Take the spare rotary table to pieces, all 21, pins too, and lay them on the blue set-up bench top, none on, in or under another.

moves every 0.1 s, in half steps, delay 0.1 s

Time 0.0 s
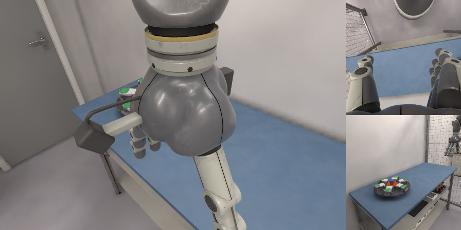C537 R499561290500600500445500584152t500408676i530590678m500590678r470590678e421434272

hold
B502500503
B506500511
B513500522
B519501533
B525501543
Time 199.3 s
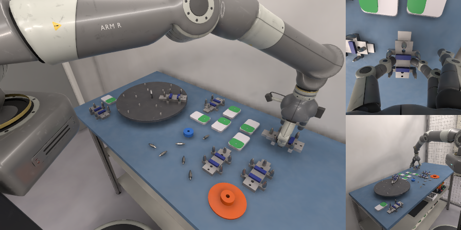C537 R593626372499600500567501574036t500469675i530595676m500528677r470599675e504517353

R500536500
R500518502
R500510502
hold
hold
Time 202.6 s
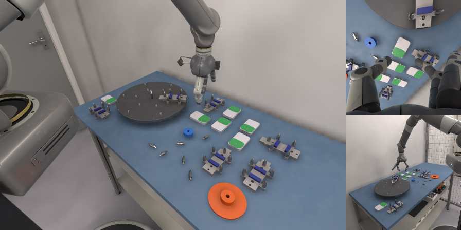C537 R521608426500600500532500595061t500457676i530619662m500541678r470624657e460472385

R418500561500486500500i500503497
R422500559500488500500i500503497
R428500555500488500500i500504496
R443500542500490500500
R459500529500494500500i500506495
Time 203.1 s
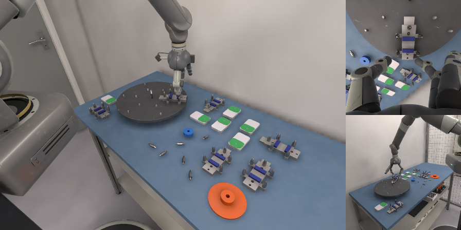C537 R497607445500600500519500598061t500457676i530615665m500541678r470625656e447471392

R479500515
R494500504
R500500500i500505496
Ri500505496
Ri500505496
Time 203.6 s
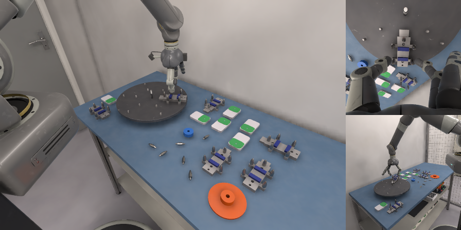C537 R493608447500600500517500598061t500457676i530619662m500541678r470625656e445471393

Ri500504496
R500502500t500504500i500503497m500496500
R500520500t500505500m500495500
R500540500m500495500
R500552500t500505500m500495500
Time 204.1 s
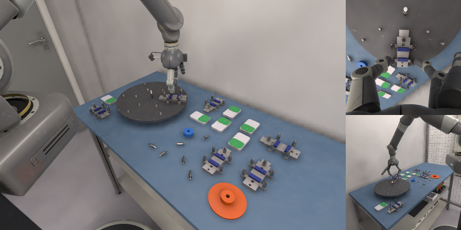C537 R493609447500600500517500598056t500459676i530624657m500538678r470625656e445472393

R500552500t500505500m500495500
R500538500t500505500m500495500
R500522500t500505500m500495500
R500512498t500505500m500495500
R500508500t500505500m500495500
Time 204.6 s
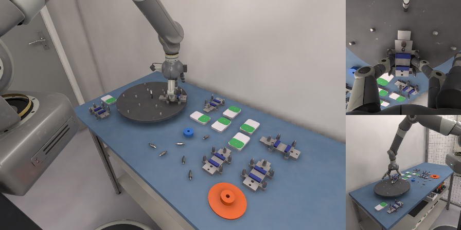C537 R493621447500600500517500599042t500466676i530625657m500531678r470625656e448480397

Rt500501500m500499500
Rt500506498i500497502m500491497r500497503
R500504500t500512496i500493506m500482494r500493506
Rt500516495i500492506m500477492r500493506
Ri500492506r500492506
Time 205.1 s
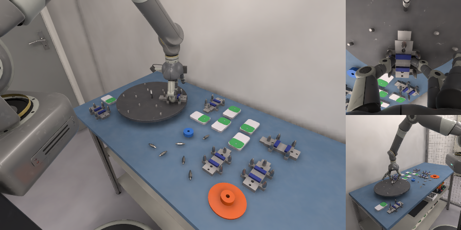C537 R493622447500600500517500598037t500468675i530621659m500528678r470623659e448480397

Ri500492506m500477493r500492506
Ri500492505r500492506
R500498500i500492505r500492505
R500492500i500492505r500492505
R500478500i500492505r500492505
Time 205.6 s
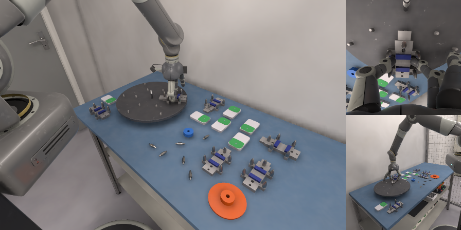C537 R493622447500600500517500598036t500468675i530609668m500528678r470610668e448480397

R502462496i500492504m500477492r500492505
R512446486500504500500i500492504r500493504
R527438471500506502500i500493504
R550452448500508502500
R568474428500510500500
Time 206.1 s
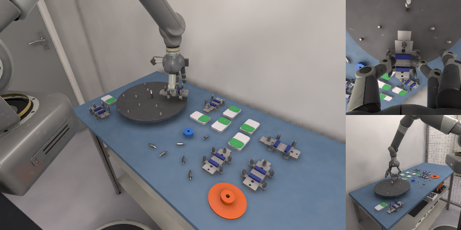C537 R498609443500600500520500598036t500468675i530596676m500528678r470599675e450470390

R573488419500512500500e535484471
R573494421498510500500
R573498421498510500500
R575500419500510500500
R575498419500510500500
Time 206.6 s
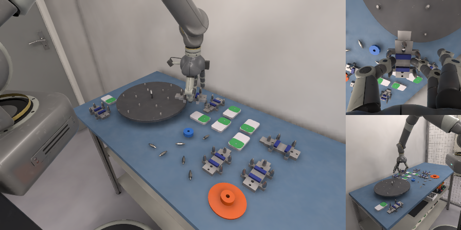C537 R516607423500600500529500596036t500468675i530595677m500528678r470599675e458468383

R573498419500512500500
R571498421500512500500
R573498421500510500500
R573498421500510500500
R573498419500510498500
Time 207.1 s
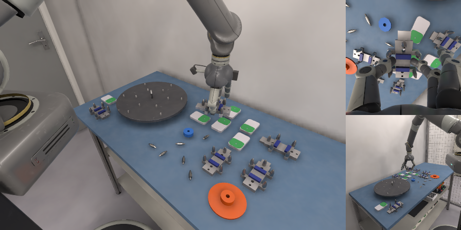C537 R537607400500600500539500592036t500468675i530595677m500528678r470599675e472469373

R573498419500510498500
R573498421500510500500
R573498421500510500500
R573498419500512498500
R571498419500512498500
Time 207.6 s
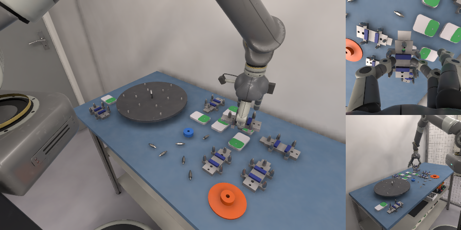C537 R557607378500600500548500588036t500468675i530595677m500528678r470599675e484474362

R571498421500510500500
R573498421500510500500e541540465
R575498419500510498500
R573498421500510498500
R573500419500510498500
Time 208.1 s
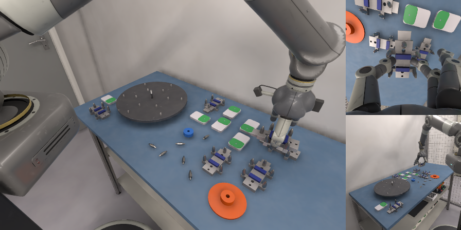C537 R578608355500600500557500582036t500468675i530595677m500528678r470599675e496484351

R571510421500510500500
R568524428500512500500
R554554442500510498500
R537578459500510498500
R519586479500510498500
